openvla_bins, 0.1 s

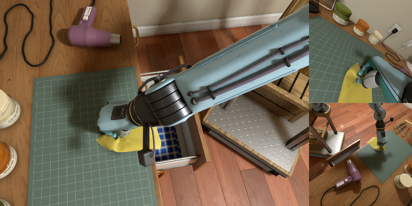R -98 81 605, -6 42 90, -99 -14 1, 0, tips 12 38 125, 18 50 125, 6 45 63, -10 43 56, -22 42 51. Camera 1425, 5 -42 -90

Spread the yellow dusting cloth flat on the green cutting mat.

119 129 127 128 127 126 1 128 128 128 128 128 128 128 128 128 128 128 128 128 128 128
